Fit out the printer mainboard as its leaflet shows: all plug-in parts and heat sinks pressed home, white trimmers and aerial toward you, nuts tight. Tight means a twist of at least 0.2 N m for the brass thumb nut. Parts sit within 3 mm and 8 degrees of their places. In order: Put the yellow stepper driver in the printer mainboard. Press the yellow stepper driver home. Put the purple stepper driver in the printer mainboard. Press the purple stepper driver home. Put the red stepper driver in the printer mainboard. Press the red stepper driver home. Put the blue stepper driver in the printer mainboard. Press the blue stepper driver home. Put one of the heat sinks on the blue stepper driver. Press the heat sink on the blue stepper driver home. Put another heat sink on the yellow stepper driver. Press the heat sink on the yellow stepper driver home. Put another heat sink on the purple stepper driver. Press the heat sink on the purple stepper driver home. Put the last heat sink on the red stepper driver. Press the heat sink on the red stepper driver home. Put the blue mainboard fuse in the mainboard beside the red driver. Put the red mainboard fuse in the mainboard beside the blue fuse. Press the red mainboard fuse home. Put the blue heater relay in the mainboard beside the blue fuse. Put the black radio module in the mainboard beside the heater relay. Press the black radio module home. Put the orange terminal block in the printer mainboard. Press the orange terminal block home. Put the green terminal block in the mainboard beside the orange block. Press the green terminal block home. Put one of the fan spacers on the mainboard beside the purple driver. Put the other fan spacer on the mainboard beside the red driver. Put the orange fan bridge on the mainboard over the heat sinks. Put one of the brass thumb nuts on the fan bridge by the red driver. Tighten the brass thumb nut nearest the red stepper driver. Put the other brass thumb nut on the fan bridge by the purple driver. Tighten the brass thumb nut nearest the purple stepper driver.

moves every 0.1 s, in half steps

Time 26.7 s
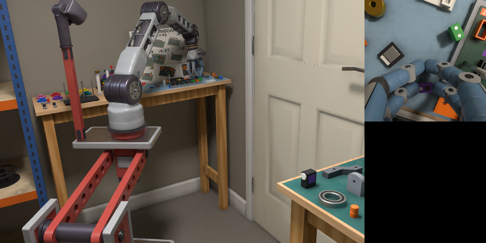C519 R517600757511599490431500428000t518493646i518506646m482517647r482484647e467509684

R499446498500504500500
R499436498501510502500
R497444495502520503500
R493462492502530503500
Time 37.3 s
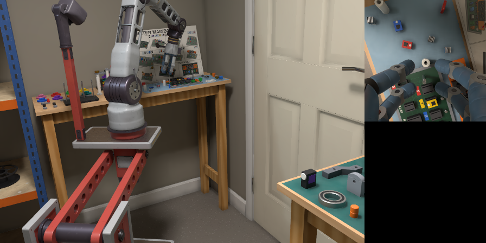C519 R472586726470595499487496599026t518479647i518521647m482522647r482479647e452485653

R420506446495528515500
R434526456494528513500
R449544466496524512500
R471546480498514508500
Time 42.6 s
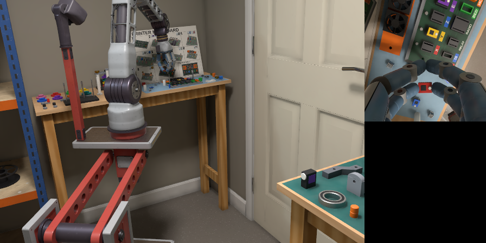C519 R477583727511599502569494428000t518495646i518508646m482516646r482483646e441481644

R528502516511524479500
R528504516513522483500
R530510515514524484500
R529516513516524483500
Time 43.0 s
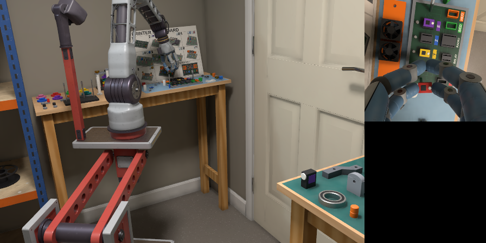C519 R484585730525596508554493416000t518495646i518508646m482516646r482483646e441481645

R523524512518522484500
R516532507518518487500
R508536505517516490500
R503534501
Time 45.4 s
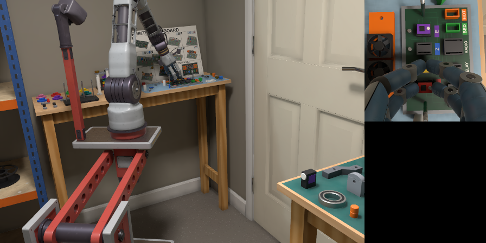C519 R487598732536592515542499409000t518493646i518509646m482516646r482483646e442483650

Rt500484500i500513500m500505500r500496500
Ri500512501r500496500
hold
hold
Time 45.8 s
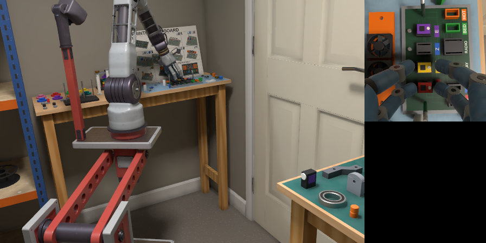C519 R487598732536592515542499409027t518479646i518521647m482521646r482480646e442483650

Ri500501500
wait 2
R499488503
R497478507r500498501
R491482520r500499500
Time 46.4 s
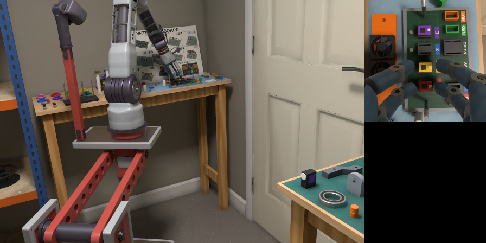C519 R486595732536592515542499409027t518478646i518522647m482521646r482479647e441482649

R486494532
R490504522r500501500
R496510509
R503518501
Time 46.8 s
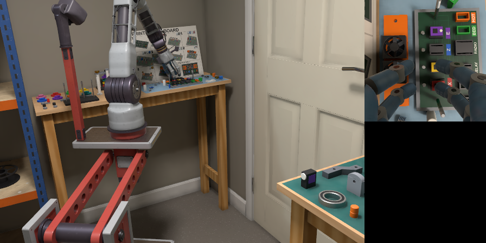C519 R485595737536592515542499409027t518478646i518522647m482521646r482479647e441484652

R507522500
R507524500
Rm500502503
R499506503
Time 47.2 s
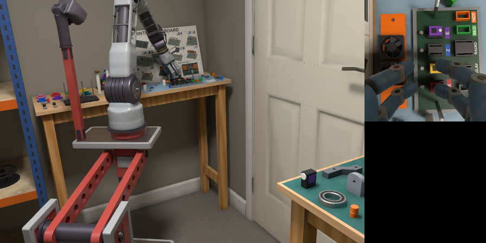C519 R485596736535592515542498409027t518478646i518522647m482519643r482479647e442484653

R495494503m500503505
R496482500m500503504
R499476498m500502503
R500480500m500499500
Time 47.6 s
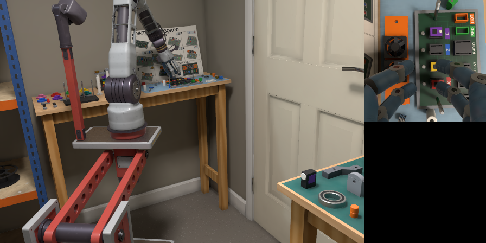C519 R484593737536592515542499409027t518478646i518522647m482523648r482479647e441483651

Rm500498498
hold
hold
R500484500
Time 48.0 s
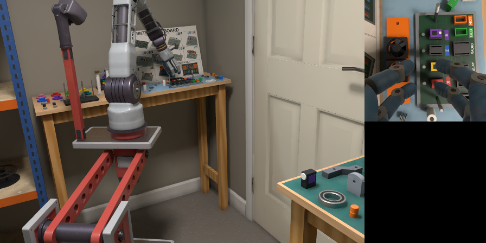C519 R484592737536592515542499409027t518478646i518522647m482521647r482479647e441483650

R495468496501500502500
R474456476499500505500
R451456455496502512500
R433470440495504515500
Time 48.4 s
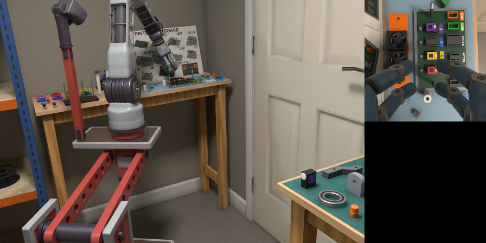C519 R479584732532594514542500409027t518478646i518522647m482521646r482479647e438480642

R423492432493504516500
R419502428492502517500
R423512432493504519500
R443542448493504516500
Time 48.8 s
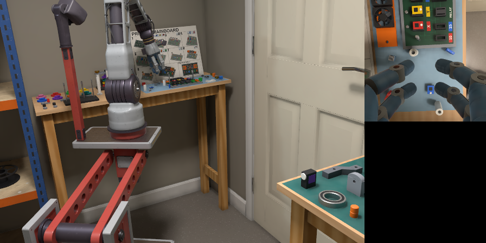C519 R462583717521597509539500408027t518478646i518522647m482521646r482479647e434478629

R464568468492502514500
R482566485495502510500
R494546494
R499524498
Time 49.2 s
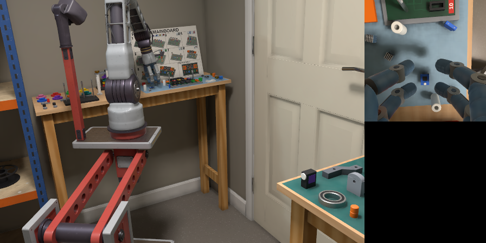C519 R457596712514599506538500407027t518478646i518522647m482521646r482479647e435478633

hold
hold
R501516502
R502528503
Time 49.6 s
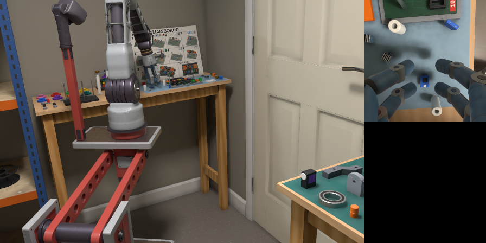C519 R457598712514599506538500407027t518478646i518522647m482521646r482479647e435478635

R502528503
R500516500t500501500i500498500m500499500r500502500
R500510500t500504500i500495500m500495500r500505500
Rr500505500
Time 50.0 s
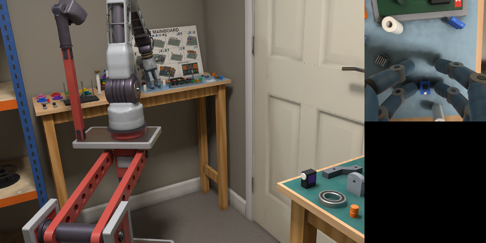C519 R457602713514599506538500407024t518480646i518520647m482519646r482481647e435479638

R500502500t500504500i500495500m500495500r500505500
Rt500504500i500495500m500495500r500505500
Rt500504500i500495500m500495500r500505500
Rt500504500i500495500m500495500r500505500
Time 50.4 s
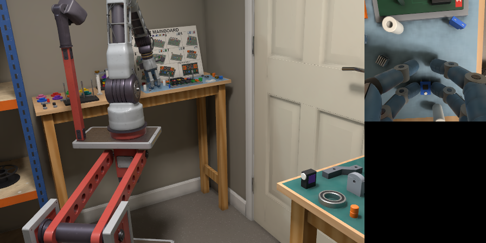C519 R457602713514599506538500407013t518485646i518514647m482515647r482485647e435479638

Rt500504501i500495500m500501500r500501500
Rt500504501i500495500m500501500
Rt500504500i500495500
Rt500506500i500495500
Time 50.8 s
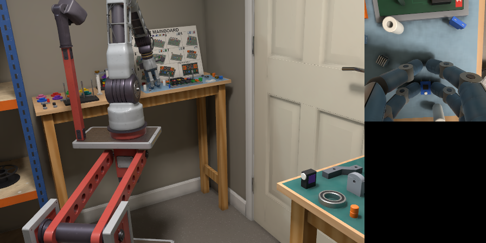C519 R457602713514599506538500407002t518490647i518508647m482515647r482485647e435479638

R502498499t500506500i500496500
R500488500500496500500t500502499i500496498m500495498r500505498
R500482500498488501500t500502498i500495497m500493498r500508498
R500486500498478501500t500501498m500494498r500506498
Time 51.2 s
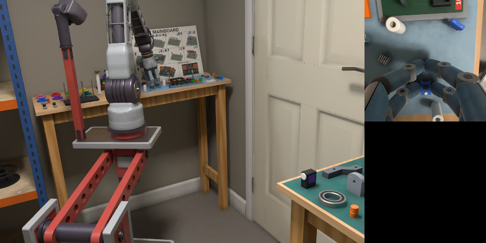C519 R457600713513599506541500409000t518493647i518506646m482514647r482486647e435479636

R501492502497470502500
R501494502497466502500
R499496503497464502500
R499496503497464502500
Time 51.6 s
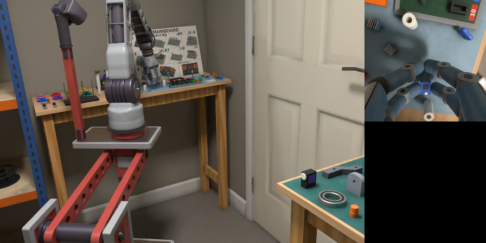C519 R457599713510599507562499422000t518492646i518505646m482514647r482487647e435479635

R499498503498464501500
R499498503499464503500
R499498505499466503500
R499498505499466503500
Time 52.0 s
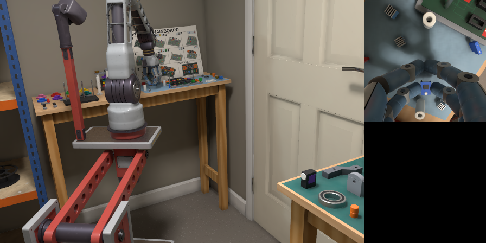C519 R457598714507599508581499441000t518492646i518505646m482514647r482487647e436479635

R500498504499464503500
R500498504501464502500
R499500505500466500500
R498500504500466500500
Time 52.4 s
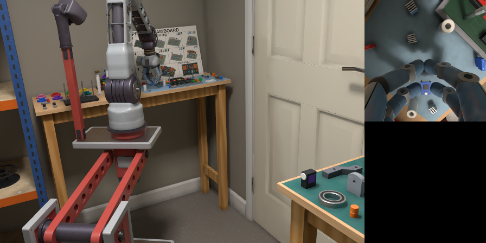C519 R456598715503600509594500465000t518492646i518505646m482514647r482487647e436479636

R498500504501464502500
R499500505503464501500
R500502504503466501500
R499502503503466501500
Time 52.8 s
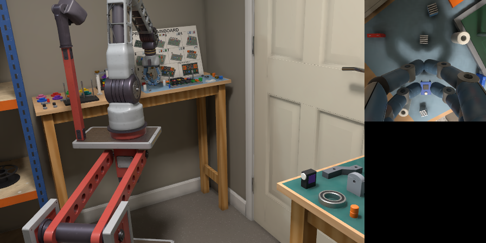C519 R456598716500599511600501491000t518492646i518505646m482514647r482487647e437479636

R499500503503464501500
R499500505503464501500
R499502505503466501500
R499504503504466500500
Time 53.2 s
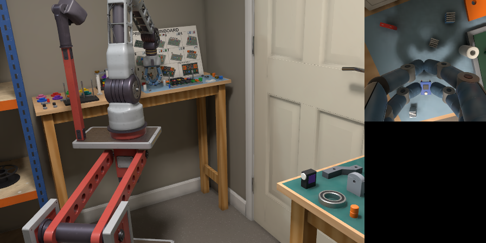C519 R456598717496599512598501517000t518492646i518505646m482514647r482487647e437479637

R499504503504468500500
R499506503504474500500
R499508503503482501500
hold
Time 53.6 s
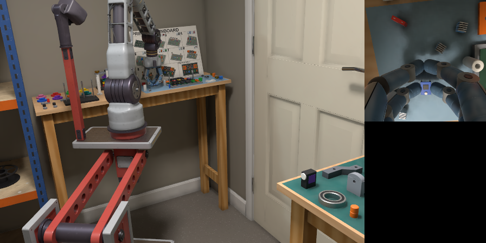C519 R455600717494599514593500537000t518492646i518505646m482514647r482487647e438479637

R500502500500498500500
hold
hold
R500506500
R500514500
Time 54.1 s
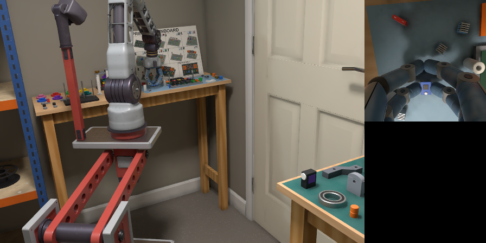C519 R455600717494599514593500538000t518492646i518505646m482514647r482487647e438479638

R500514500
R500510500
hold
hold
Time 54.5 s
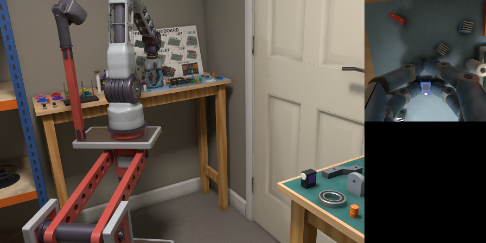C519 R455602718494599514593500537000t518492646i518505646m482514647r482487647e438480639

hold
Rt500499500i500501500m500497499r500503499
Rt500493500i500509500m500502499r500498499
Rt500489500i500513500m500505500r500494500
Rt500490500i500512500m500505500r500494500
Ri500508501m500505501r500494501
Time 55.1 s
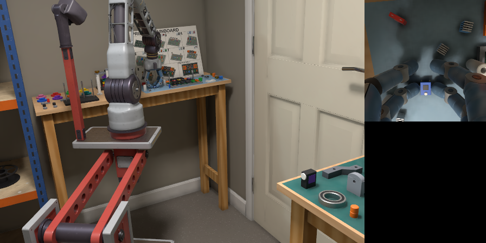C519 R455603717494599514593500537018t518482646i518516646m482517646r482483646e438480639

Rm500505501r500495501
R500502500r500496501
Rr500496501
Rm500503501
hold
Rm500503501
hold
R500500500t500498500i500502500m500506501r500494501
R500486500500498500500
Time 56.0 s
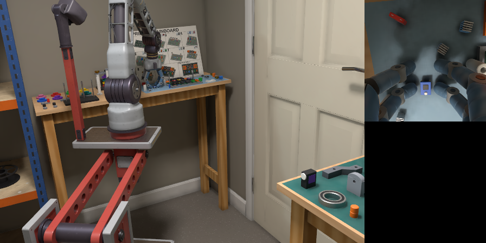C519 R455602717494599514593500538024t518480646i518520647m482521646r482479647e438480639

R499474498500494500500i500502500m500506501r500495501
R500476500498482501500m500501500r500501500
R500488500496470500500m500498500
R500494500494464501500r500503499
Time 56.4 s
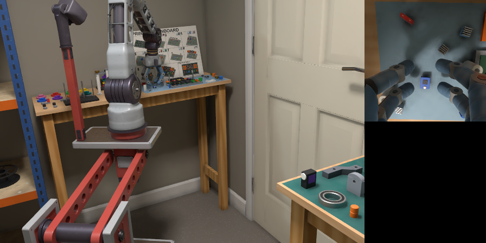C519 R455598717492599512587501549028t518478646i518522647m482525647r482476647e438479638

R500494500495464503500
R500494500498464504500m500499500
R501496497498462504500
R501496497498462504500
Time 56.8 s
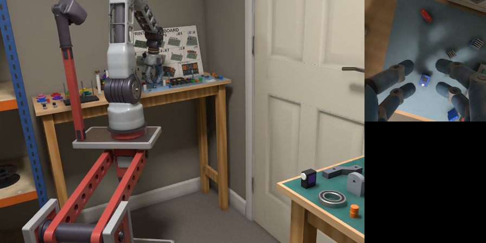C519 R455597717487599506570505571028t518478646i518522647m482523647r482478646e439480640

R499496498499464505500
R498496497497464507500
R500498496497464507500
R500498496500464507500
